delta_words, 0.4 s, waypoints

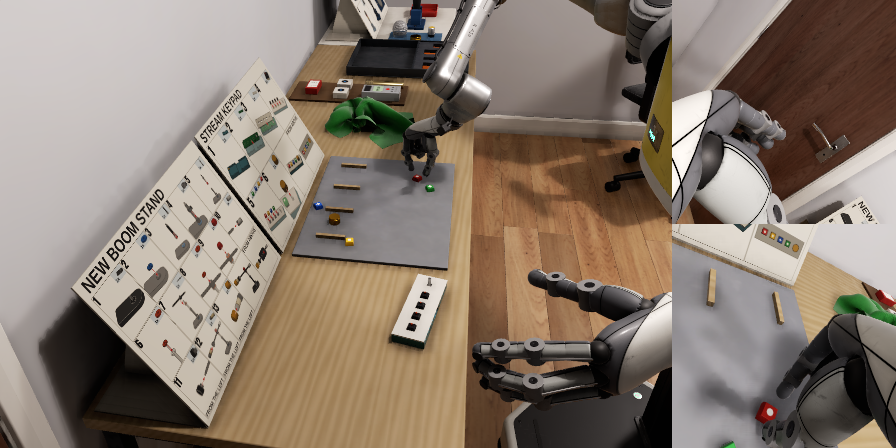R 173 751 1284, 0 100 0, -75 0 66, 12, tips 15 30 134, 17 71 136, 7 47 81, -11 43 71. L 155 406 421, -79 20 58, 57 -10 82, 104, tips 9 10 133, 25 -112 135, 6 -113 135, -11 -113 131. Base. Camera 794, -2 58 82, 100 3 0

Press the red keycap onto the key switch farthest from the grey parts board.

R left 2 down 12 away 3 open 1t499500500i500500500m500500500r500500500 L right 0 B500500500
